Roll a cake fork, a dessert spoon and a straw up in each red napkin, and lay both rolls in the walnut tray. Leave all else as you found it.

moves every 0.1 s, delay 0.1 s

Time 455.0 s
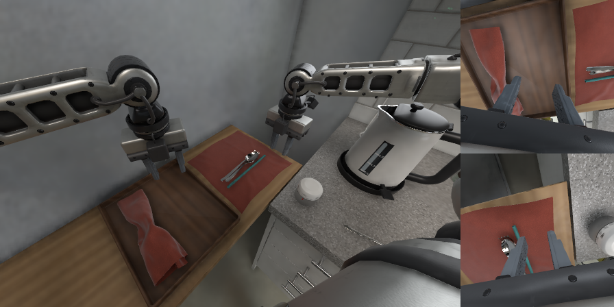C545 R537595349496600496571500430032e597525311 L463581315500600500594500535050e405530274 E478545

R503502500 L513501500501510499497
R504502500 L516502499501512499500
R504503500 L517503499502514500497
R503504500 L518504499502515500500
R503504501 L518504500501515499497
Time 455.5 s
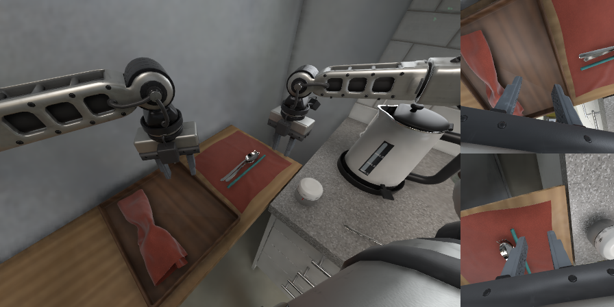C545 R539596349496600496571500430032e598526310 L471582315501600503599499513047e409530277 E478545

R503504501 L518505500501514499500
R503504500 L519507500502514499497
R502504500 L519507499502514499500
R502504500 L519507499501514500497
R502505500500499500500 L519508499501514500500
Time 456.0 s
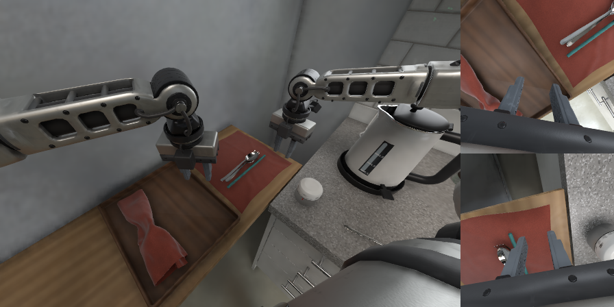C545 R540598349496600496571500430032e599526309 L481586315503600505599497486038e416532280 E478545

R503505499 L520509498501514499500
R502505499 L520508497502514499500
R502505499 L519507497502515499497
R502505500 L520507497502515499500
R501504500 L522508498502514500500
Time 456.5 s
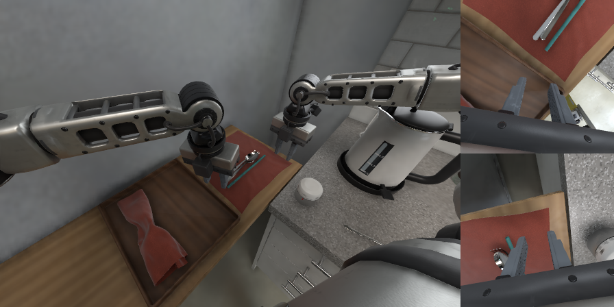C545 R542601349496600496572500430032e599527309 L492590314506600506591497459035e423535283 E478545

R501505500 L524510497502514500500
R502506500 L524513497502514500497
R501506500 L522515497502514500507
R500505500 L518516498502513500500
R500505501 L511518499502510499500
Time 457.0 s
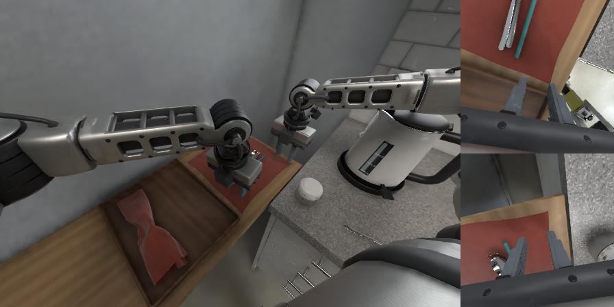C545 R542604349496600496572500430032e599528309 L504597312507599508577500436032e433538285 E478545

R501505501 L505520499501506499500
R501504500 L502519500
R500503500 L501516501500501500500
L501508501
hold
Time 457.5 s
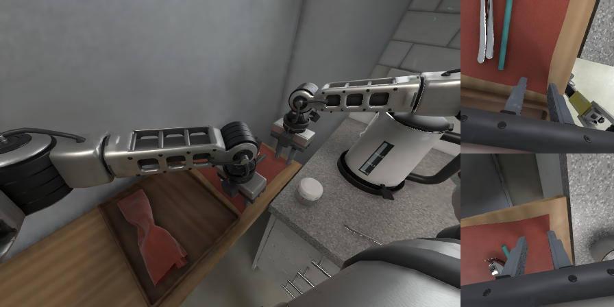C545 R542606349496600496572500430032e599529309 L506606312508599508572500430032e434543284 E478545

L500500500
hold
L500501500
R500504501 L499504500
R500507501 L498506501
R500507500 L498507502
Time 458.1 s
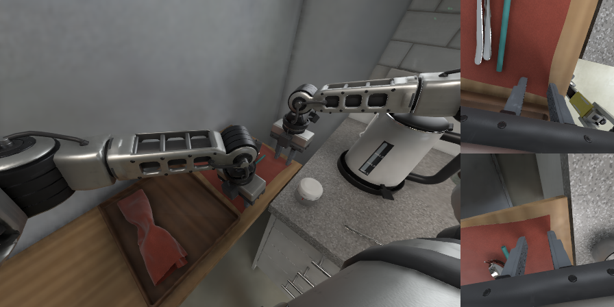C545 R543608349496600496572500430032e598529310 L506608312508599508572500430032e434544284 E478545

R499505500 L498506501
R499503500 L499503500
hold
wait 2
R500502500 L500501500
R500503500 L500503500
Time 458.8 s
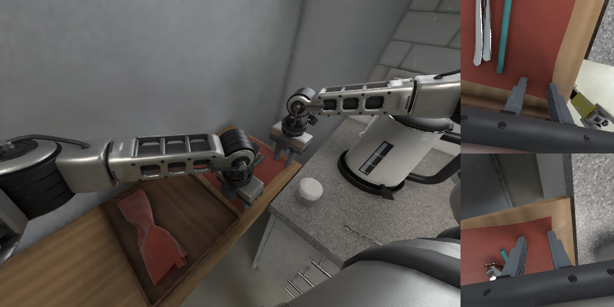C545 R542609349496600496572500430032e598530310 L506609313508599508572500430032e434544284 E478545

R500503500 L500504501
R500503500 L501503501
R500503500 L501503500
R500503500 L500503500
R500503500
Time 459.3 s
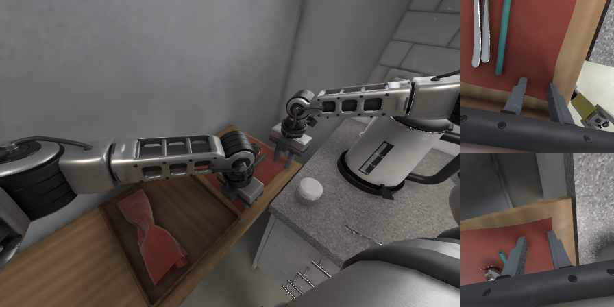C545 R542611349496600496572500430032e598530311 L506611313509599509572500430032e434545284 E478545

hold
hold
R500503500500500500493 L500503500500500500493
R499503501 L499503501
R499503501500500501497 L498503502500500500497
R499503502
